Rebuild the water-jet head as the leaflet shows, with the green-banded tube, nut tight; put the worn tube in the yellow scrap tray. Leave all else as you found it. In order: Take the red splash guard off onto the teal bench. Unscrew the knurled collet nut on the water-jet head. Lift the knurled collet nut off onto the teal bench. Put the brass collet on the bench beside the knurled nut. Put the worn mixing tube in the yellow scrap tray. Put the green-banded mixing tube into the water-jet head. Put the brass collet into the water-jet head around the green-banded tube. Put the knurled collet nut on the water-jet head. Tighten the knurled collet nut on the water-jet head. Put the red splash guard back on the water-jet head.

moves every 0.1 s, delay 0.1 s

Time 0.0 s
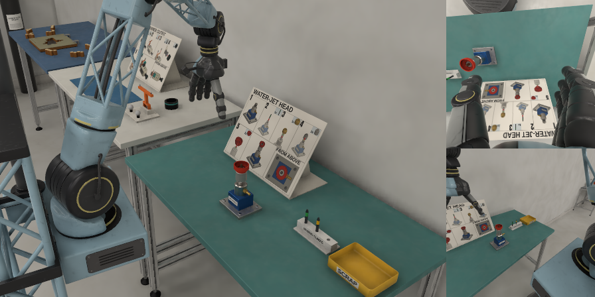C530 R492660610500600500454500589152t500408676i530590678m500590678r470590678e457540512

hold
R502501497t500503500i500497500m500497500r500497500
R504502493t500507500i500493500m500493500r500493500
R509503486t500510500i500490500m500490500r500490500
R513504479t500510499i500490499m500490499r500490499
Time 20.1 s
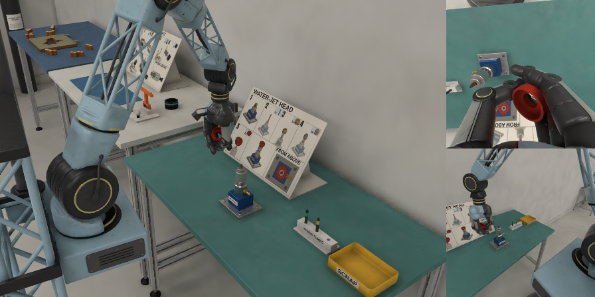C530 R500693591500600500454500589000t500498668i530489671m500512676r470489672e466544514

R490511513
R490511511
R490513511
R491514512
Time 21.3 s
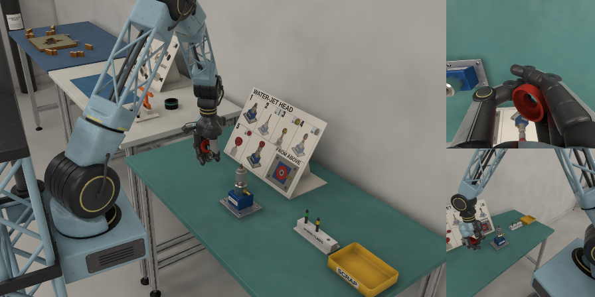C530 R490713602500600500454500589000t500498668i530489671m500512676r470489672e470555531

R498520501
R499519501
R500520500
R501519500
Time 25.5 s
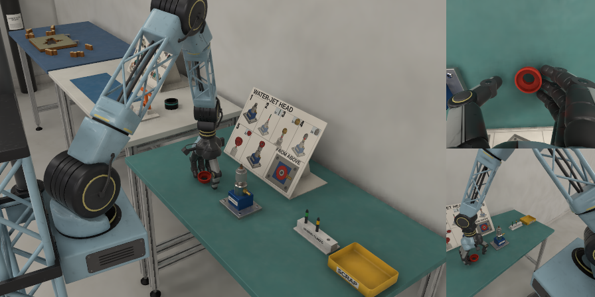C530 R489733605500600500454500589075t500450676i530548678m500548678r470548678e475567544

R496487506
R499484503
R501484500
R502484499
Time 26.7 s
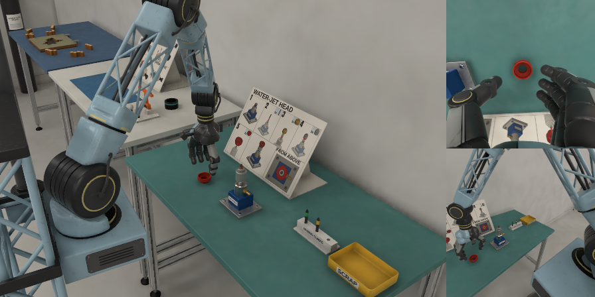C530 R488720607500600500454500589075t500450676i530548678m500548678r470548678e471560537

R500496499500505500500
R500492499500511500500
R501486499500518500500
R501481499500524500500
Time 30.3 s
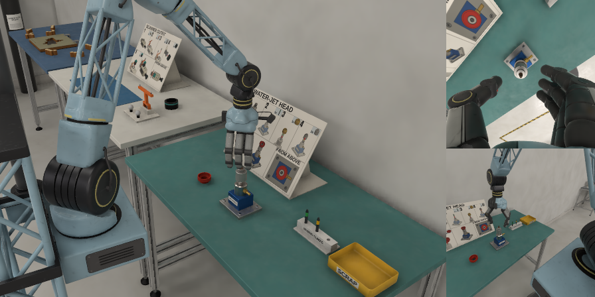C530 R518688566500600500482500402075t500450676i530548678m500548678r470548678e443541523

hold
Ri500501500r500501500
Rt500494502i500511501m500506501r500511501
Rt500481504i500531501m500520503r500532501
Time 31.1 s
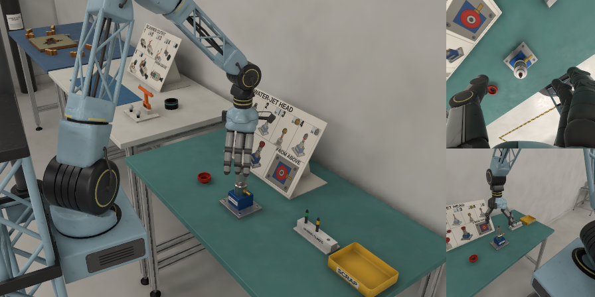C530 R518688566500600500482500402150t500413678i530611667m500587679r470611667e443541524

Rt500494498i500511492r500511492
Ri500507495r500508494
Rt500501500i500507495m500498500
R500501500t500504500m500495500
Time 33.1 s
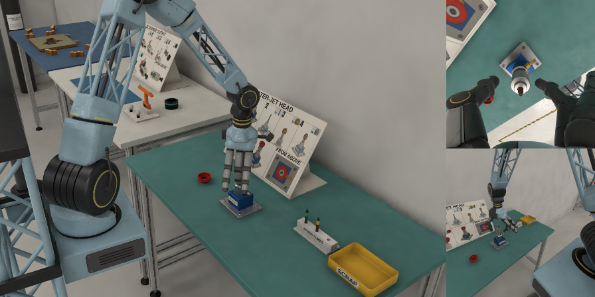C530 R518705566500600499482499402067t500446676i530624657m500537678r470625657e450548533

R500503500t500510500m500496500
R500501500t500511500
Rt500512500
Rt500503499m500495499
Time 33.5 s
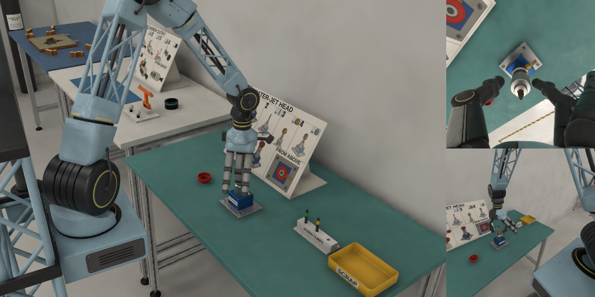C530 R518706566500600500482500402052t500458676i530624657m500533678r470625657e451548534

Rt500510498i500495504m500482496r500497503
Rt500503500i500501500m500499501r500500499
Rt500504500m500503501r500501499
Rt500504501r500502498
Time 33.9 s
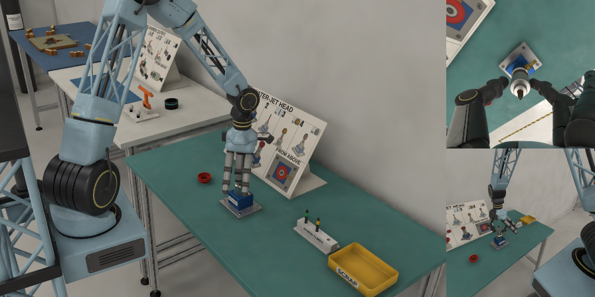C530 R518706566500600500482500402042t500464675i530624658m500529678r470624658e451548533

Ri500501499
Rt500504500
Rt500505500
Rt500505500
Rt500505500
Rt500501500m500499500
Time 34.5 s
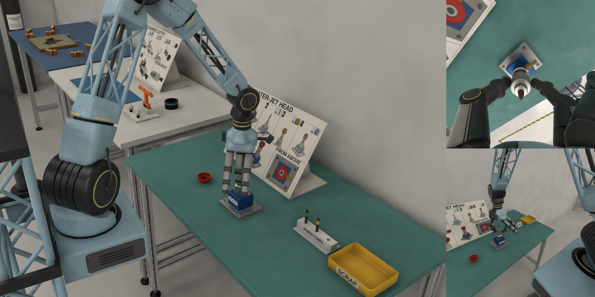C530 R518706567500600500482500402036t500471676i530624657m500530678r470625657e451548534

R500500499t500507498i500497503m500488497r500497503
Rt500517494i500494505m500474491r500493506
Rt500526489i500493506m500463484r500493506
Rt500527489i500492506m500464484r500492506
Rt500528489i500492506m500463483r500492506
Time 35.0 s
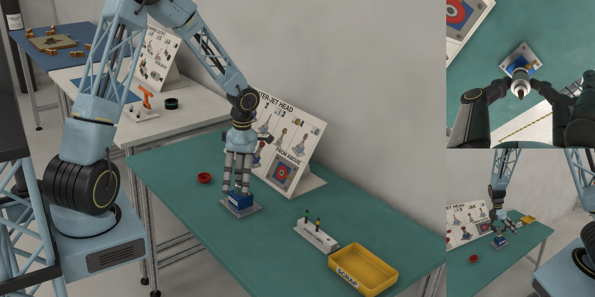C530 R518706566500600500482500402030t500472675i530618662m500526677r470618662e451549534

Ri500492506r500492506
Ri500492505r500492505
Ri500492505r500492505
Ri500492505r500492505
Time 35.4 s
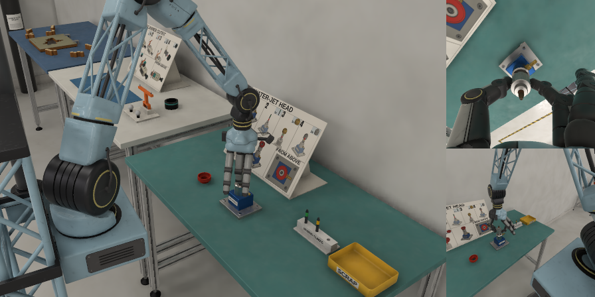C530 R518706567500600500482500402030t500473675i530608669m500526677r470608670e451549534

R500499500501498500500i500492505r500492504
R500499500501495500500i500492504
R500499499500491500500
R500499499500488500500i500496502m500462483r500495502
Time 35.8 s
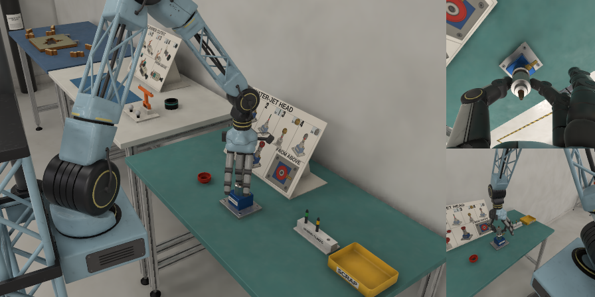C530 R518706567500600500486500401030t500473675i530598675m500526677r470599674e452548533

R500499499500486500500i500497501
R500499499500485500500
R500499500500485500500
R500499500501485500500
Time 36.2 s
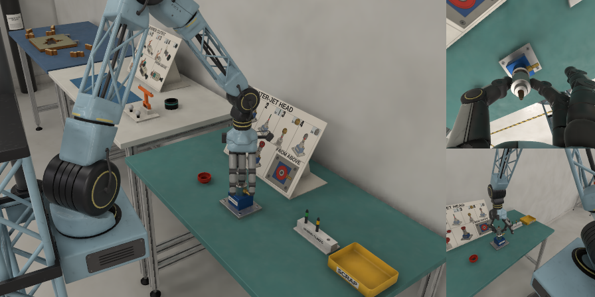C530 R518706567500600499507499400030t500473675i530595676m500526677r470595676e453548531

R500499500501485500500
R500498500500485500500
R500498500500485500500
R500499500500485500500
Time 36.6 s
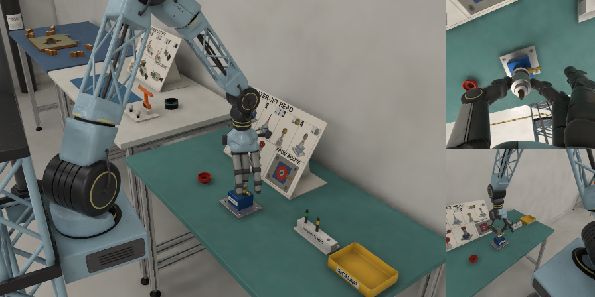C530 R518706567500600500528500404030t500473675i530594676m500526677r470595676e455547529

R500499500501486500500
R501499500501488500500
R501499500500491500500
R501499500500494500500
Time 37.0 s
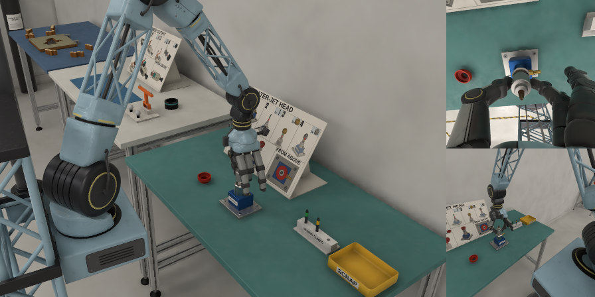C530 R518706566500600500544500410030t500473675i530594676m500526677r470595676e456547528

hold
hold
R501499500500494500500
R501499500500487500500
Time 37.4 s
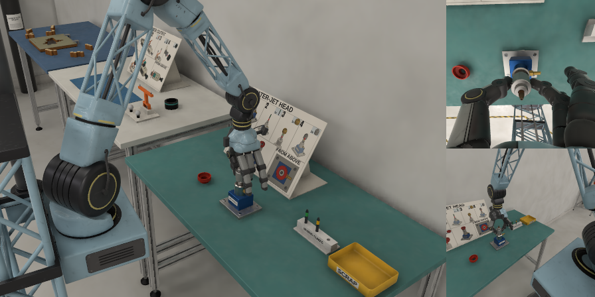C530 R518706566500600500550500413030t500473675i530594676m500526677r470595676e456547527

R501499500501478500500
R501499500501471501500
R501499501500466501500
R501499501500464500500
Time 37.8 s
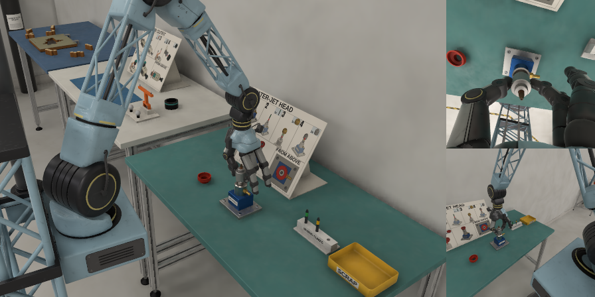C530 R518706566500600500577500436030t500473675i530594676m500526677r470595676e460546524

R501499501501463500500
R501498501501462500500
R501498501500462500500
R501498501500463500500
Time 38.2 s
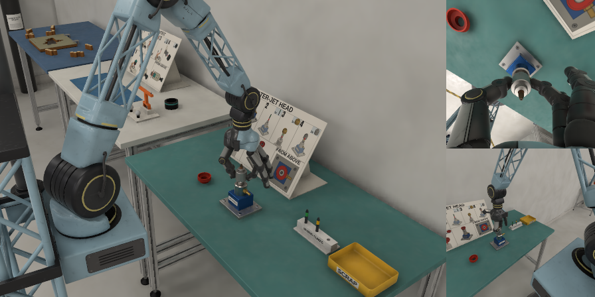C530 R518706566500600500599500484030t500473675i530594676m500526677r470595676e464546519

R501498501500463501500
R501498501501463501500
R501498502501463501500
R501498502500463500500
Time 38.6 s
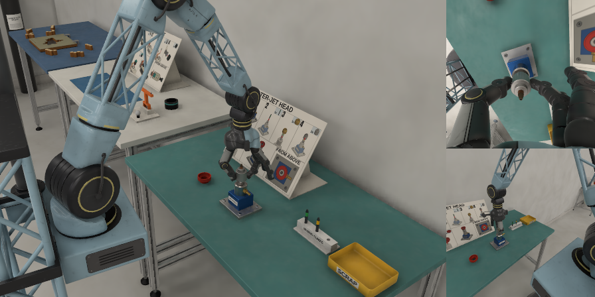C530 R519706566500600500593500537030t500473676i530594676m500526677r470595676e468546515

R501498502500463500500
R500498501500462500500
R500498501500462500500
R500498501500463501500
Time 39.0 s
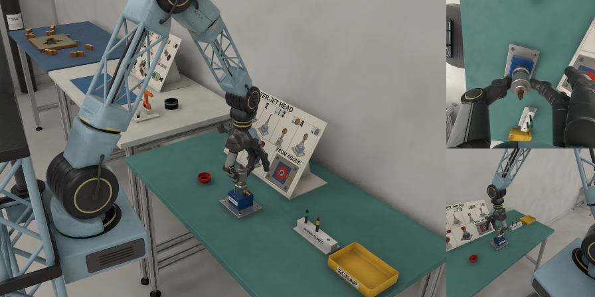C530 R519706566500600500560500580030t500473676i530594676m500526677r470595676e472546511

R500498501500463501500
R500498501500463501500
R500498501500463500500
R500498501500463500500
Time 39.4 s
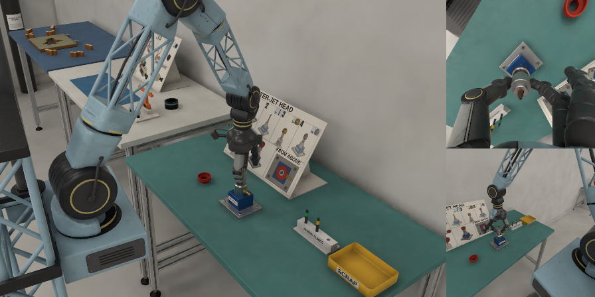C530 R519706566500600500511500599030t500473676i530594676m500526677r470595676e476547506

R500498501501463500500
R499498501500463500500
R499498501500463500500
R499498501500463500500
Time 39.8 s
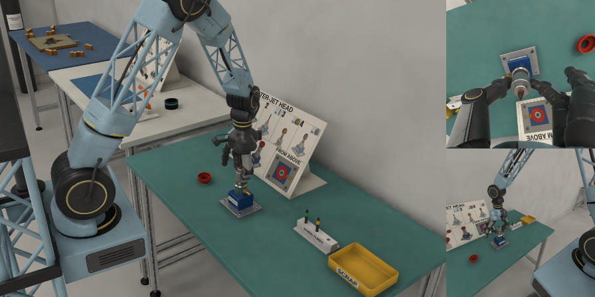C530 R519706567500600500458500591030t500473676i530594676m500526677r470595676e480548502

R499498501500463500500
R499498501500463500500
R499498500500463500500
R500498500500463500500
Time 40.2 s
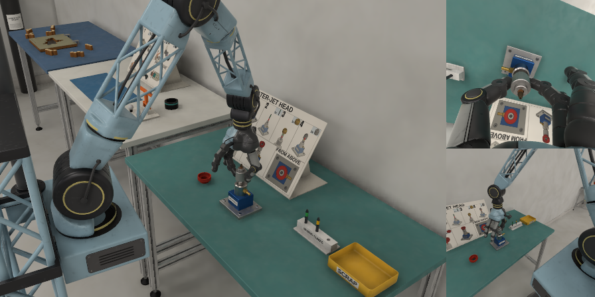C530 R519705567500600500417500556030t500473676i530594676m500526677r470595676e485550497

R500498500500463500500
R500498500500463500500
R499498500500463500500
R499498500500464500500
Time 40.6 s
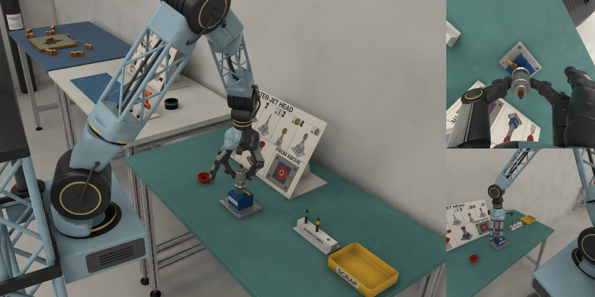C530 R519705567500600500400500505030t500473676i530594676m500526677r470595676e491552492

R499498500500466500500
R499498500500470500500
R500498500500478500500
R500498500500486500500
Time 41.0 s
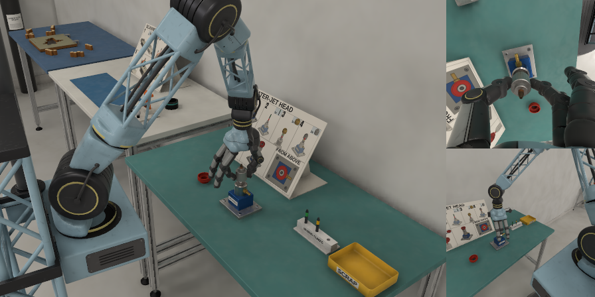C530 R518705567500600500409500460030t500473676i530594676m500526677r470595676e496555487

hold
R500498500500498500500
hold
hold
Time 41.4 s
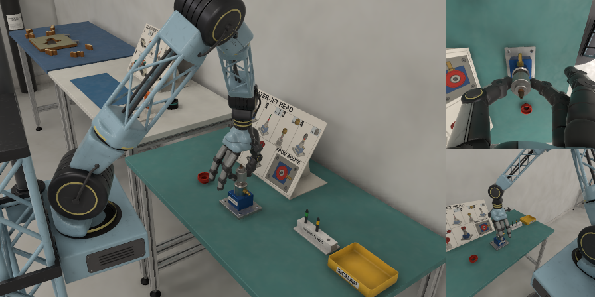C530 R518705567500600499413500451030t500473676i530594676m500526677r470595676e496556487

R500497500500495500500
R500497500500488500500
R500497500501479500500
R499497500501473500500
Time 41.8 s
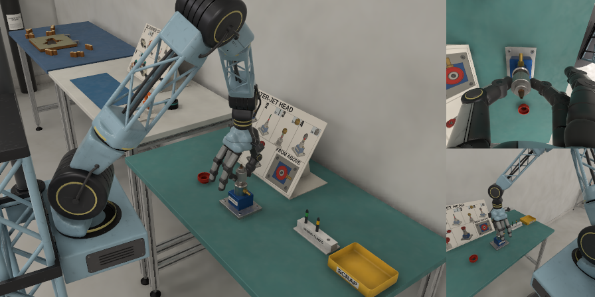C530 R519705567500600499419499442030t500473676i530594676m500526677r470595676e498557485

R500497500500469500500
R500496500500467499500
R500496500501468499500
R500496500501472500500e517514481
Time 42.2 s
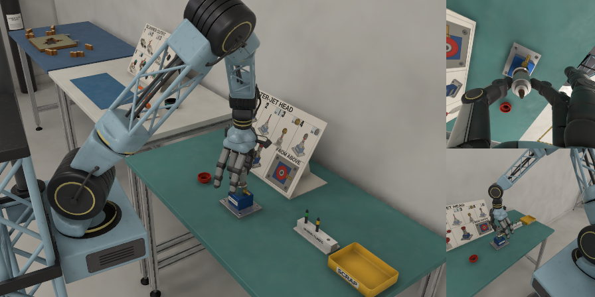C530 R518705567500600500453500412030t500473676i530594676m500526678r470595676e503561480

R500496500500480500500e521519479
R501496500500487500500e518518481
hold
R501496500501498500500
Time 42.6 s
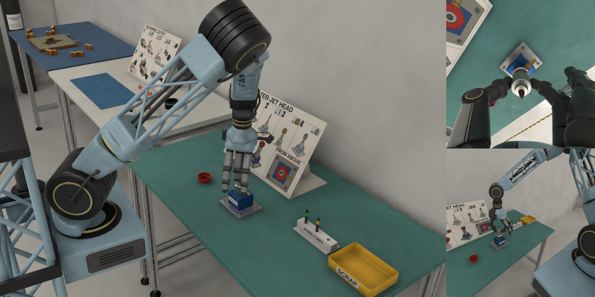C530 R518705567500600499477499403030t500473676i530594676m500527678r470595676e510567475

hold
Rt500526489m500461481
Rt500520492m500469487
R501497500t500507498m500489497
R501498500t500499500m500500501
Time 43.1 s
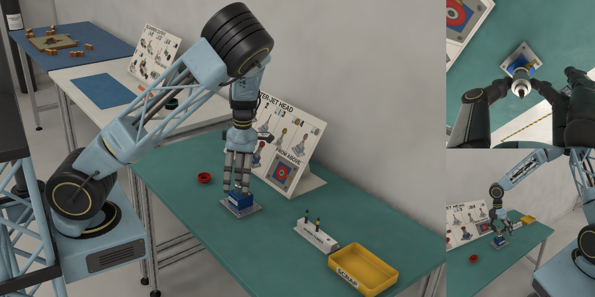C530 R518705567500600500479500402030t500473676i530594676m500527678r470595676e510568473

R501499500m500501500
Rt500499500
Rm500500499
Rt500497499m500501499
Rt500492499i500510495m500506499r500510495
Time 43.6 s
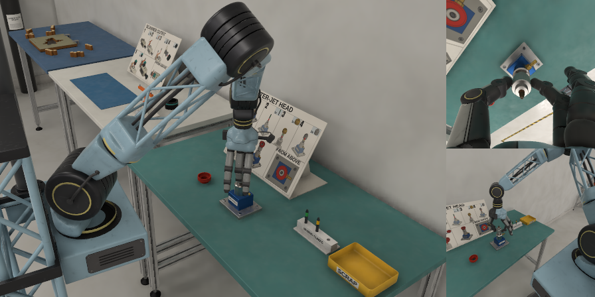C530 R519705567500600500479500402035t500471676i530594676m500530678r470595676e510567473

Rt500489500i500517491m500510500r500519489
Rt500490500i500517490m500508500r500520488
Ri500516489m500504500r500518488
R500500500500502500500t500497500i500513490r500511492
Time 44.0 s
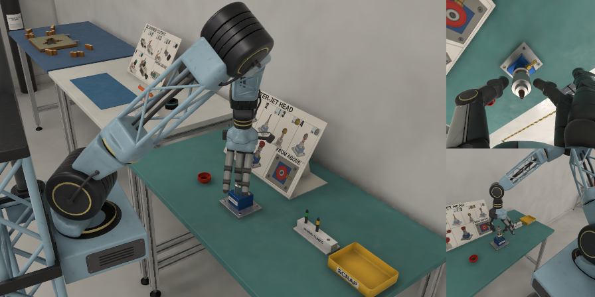C530 R519705567500600500479500402054t500461675i530611667m500538678r470614665e510567473

R500500499500509500500i500510493r500507494
R499500499500518500500i500506495
R499500500499530500500i500503498r500503498
R500500500500541500500e485486514
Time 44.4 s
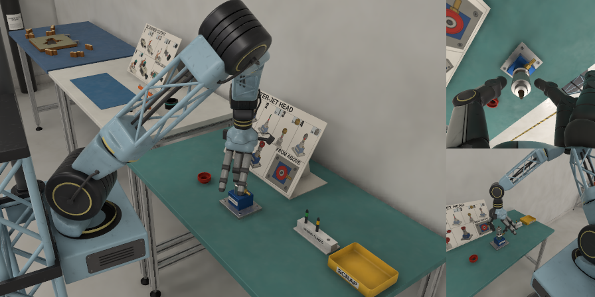C530 R518705566500600500461500408056t500459675i530623658m500539678r470623658e507564476

R501500500500547500500
R501499499500549500500
R500499500500549500500
R500499500500550500500
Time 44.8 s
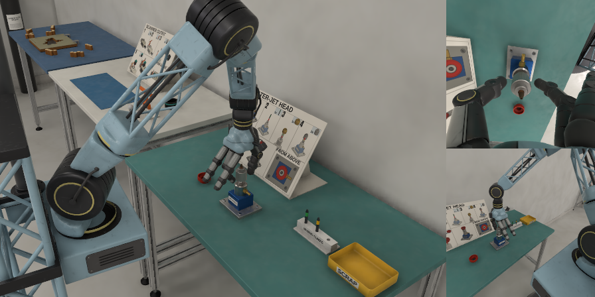C530 R519705567500600500412500453056t500459675i530625657m500539678r470625657e499558483

R500499500500550500500
R500499500499551500500
R500500500499552500500
R500499500500552500500
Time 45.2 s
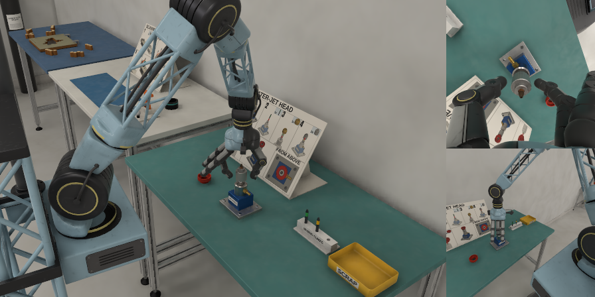C530 R519705567500600500401500516056t500459675i530625657m500539678r470625657e493554489

R500499499500552500500
R500499500500552500500
R500500500500551500500
R499500500500551500500
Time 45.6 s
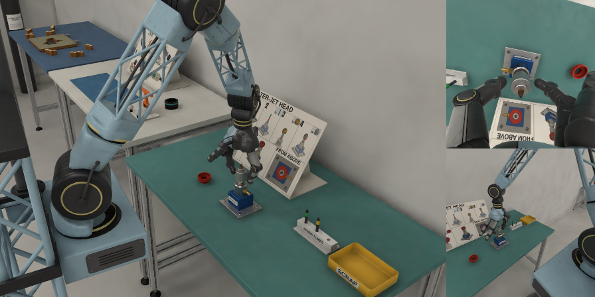C530 R519705567500600500448500585056t500459675i530624657m500539678r470625657e483549498

R500500500500552500500
R500499500499552500500
R500500499499552500500
R500500500500552500500
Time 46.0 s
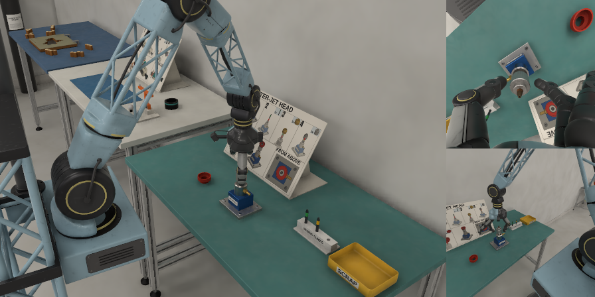C530 R519705567499600500521500598056t500459675i530624657m500539678r470625657e477547505

R500500500500551500500e488497512
R500499500500551500500
R500500500500552500500
R499500500500552500500
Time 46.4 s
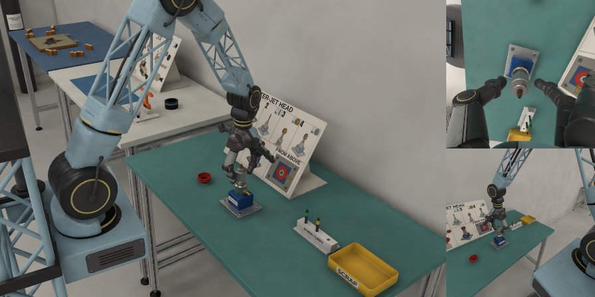C530 R519705566499600500583500556056t500459675i530624657m500539678r470625657e471546511

R499500500499552500500
R499500500499552500500
R500500500500551499500
R500500500500551499500
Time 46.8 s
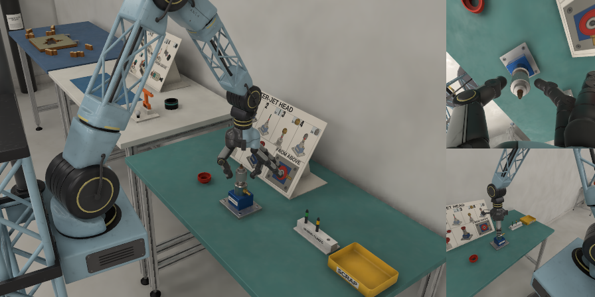C530 R519705567499600500599501483056t500459675i530624657m500539678r470625657e465546517

R500499500500552500500
R500500500500552500500
R500500500499552500500
R500500500499551500500
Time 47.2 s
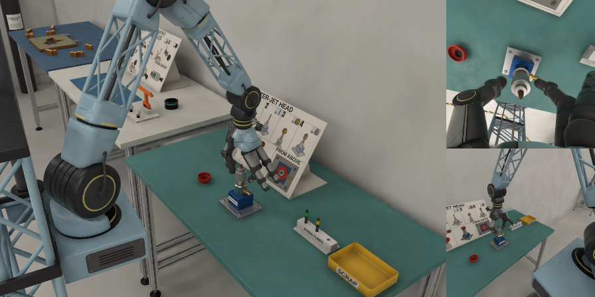C530 R519705566500600501560501420056t500459675i530624657m500539678r470625657e459546524

R500500500500548500500
R500500500500544499500
R500499500500533500500e492501508
R500500501500522500500
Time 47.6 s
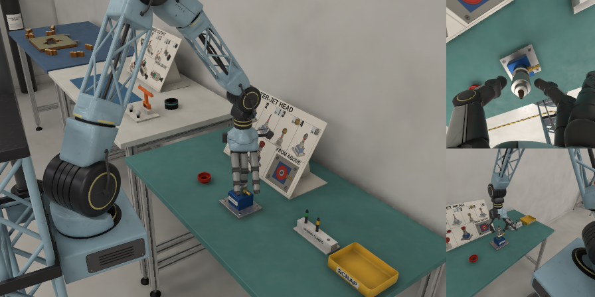C530 R519705567500600500496500400056t500459675i530624657m500539678r470625657e454547529

R501500499500511500500
hold
hold
R500500500499500500500
